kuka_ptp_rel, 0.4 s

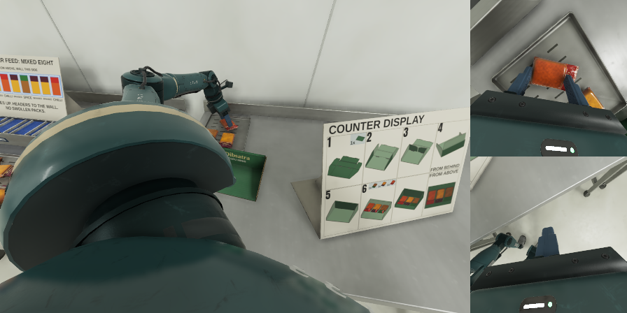R joints 49 56 -48 124 -113 87 21, 433 -198 113, 30 22 -93, 58 -81 0, 0. L joints 51 82 -67 51 -71 59 -40, 410 702 32, 35 -2 -94, -4 -100 1, 64. Torso joints 400. Base. Head 59 44. Camera 72 70 492, 37 61 -70, 85 -52 0

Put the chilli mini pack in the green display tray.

R: GRIP(0.8)
L: PTP_REL {A1 -0.07, A2 0.14, A3 0.03, A4 0.05, A5 0.10, A6 0.03, A7 -0.08}
L: GRIP(60.7)
